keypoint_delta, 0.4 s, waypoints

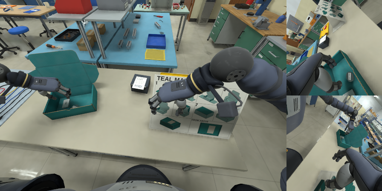R 81 333 201, 0 100 0, -98 1 18, 66, tips 15 6 125, 23 87 125, 7 87 125, -10 40 66, -21 39 59. L -427 437 351, -5 98 19, -97 0 -24, 48, tips 15 -15 124, 24 -79 125, 7 -78 125, -10 -40 66, -22 -39 59. Base. Head 2 50. Camera 586, 0 77 64, 100 0 0

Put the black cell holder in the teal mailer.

R500500500t500500500i500500500m500500500r500500500l499500500 L500500500496501499505501501t500500500i500499500m500500500r500500500l500500500 B500500489
